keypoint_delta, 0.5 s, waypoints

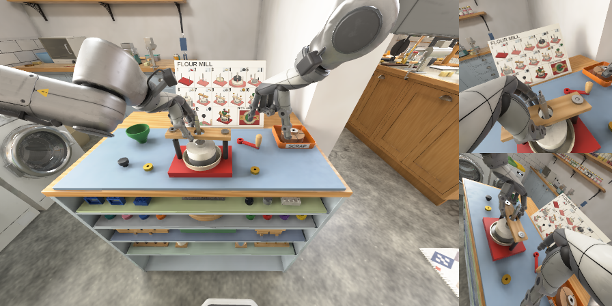R 97 198 356, 0 100 0, -61 0 80, 73, tips 9 -10 133, 16 112 134, 7 47 80, -11 44 71. L -111 239 396, 37 93 3, 3 2 -100, 42, tips 14 -21 134, 26 -79 135, 7 -79 136, -11 -47 60. Camera 382, 0 63 77, 100 0 0

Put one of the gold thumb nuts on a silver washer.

R499500500498500503503500496t501500500m500500499r500500499 L500502500500501514501501486t502477495i499512498m499512497r500501500
